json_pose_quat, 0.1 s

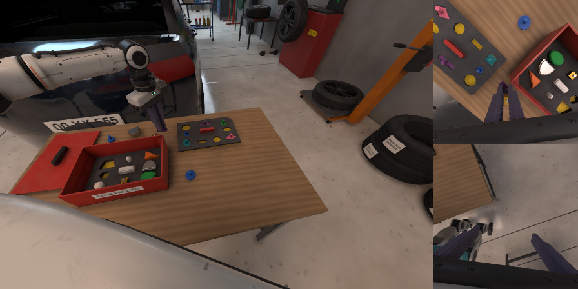R 337 -380 333, 0 0 -100, 0 -100 0, 128. L 500 368 118, 0 1 -100, -99 15 0, 11. Base. Head 17 49. Camera 144 23 519, 62 19 -76, 30 -96 0
{"right": {"position": [0.337, -0.380, 0.333], "rotation": [0.000, 1.000, 0.000, 0.000], "gripper": 0.128}, "left": {"position": [0.500, 0.368, 0.118], "rotation": [0.003, -0.651, 0.759, 0.002], "gripper": 0.011}, "base": [0.000, 0.000, 0.000], "head": [0.300, 0.860]}

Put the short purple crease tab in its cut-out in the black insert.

{"left": {"position": [0.520, 0.319, 0.109], "rotation": [0.000, -0.661, 0.750, -0.003], "gripper": 0.000}, "head": [0.298, 0.860]}
